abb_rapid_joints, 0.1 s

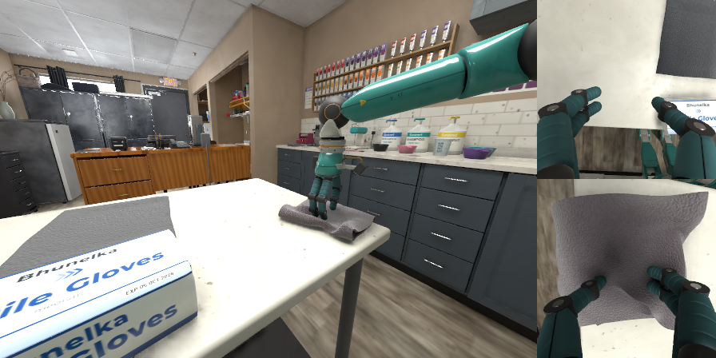R joints 68 85 -65 97 -88 76 105, 455 -422 874, 0 0 -100, -21 98 0, 56, tips 0 -37 146, 12 36 147, -12 36 146. L joints 80 74 -35 107 -94 104 -41, 498 290 1102, 30 0 -95, 1 -100 0, 70, tips 0 44 146, 12 -42 147, -12 -43 147. Torso joints 465. Head -34 14. Camera 184 -53 1064, 80 -55 -25, -56 -83 0
T_ROB_R: MoveAbsJ [67.8,85.5,-65.3,96.6,-87.9,75.9,105.4], vmax, fine, tool0;
T_ROB_R: g_MoveTo 55.9;
T_ROB_R: Set_thumb [0.0,-37.1,146.1];
T_ROB_R: Set_index [11.5,36.0,146.8];
T_ROB_R: Set_middle [-11.5,36.0,146.4];
T_ROB_L: MoveAbsJ [80.0,73.6,-34.8,106.8,-94.4,104.3,-40.5], vmax, fine, tool0;
T_ROB_L: g_MoveTo 69.9;
T_ROB_L: Set_thumb [0.0,44.2,145.7];
T_ROB_L: Set_index [11.5,-42.5,146.9];
T_ROB_L: Set_middle [-11.5,-43.1,146.7];
Set_torso [465.0];
Set_head [-34.4,14.3];

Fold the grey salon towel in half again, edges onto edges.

T_ROB_R: MoveAbsJ [68.2,84.7,-65.3,96.3,-88.2,76.2,104.5], vmax, fine, tool0;
T_ROB_R: g_MoveTo 55.7;
T_ROB_R: Set_thumb [0.0,-36.9,145.8];
T_ROB_R: Set_index [11.5,36.8,147.2];
T_ROB_R: Set_middle [-11.5,36.0,147.4];
T_ROB_L: MoveAbsJ [80.0,73.6,-34.8,106.7,-94.4,104.3,-40.5], vmax, fine, tool0;
T_ROB_L: g_MoveTo 69.7;
T_ROB_L: Set_thumb [0.0,44.5,145.7];
T_ROB_L: Set_index [11.5,-42.8,146.9];
T_ROB_L: Set_middle [-11.5,-42.7,146.7];
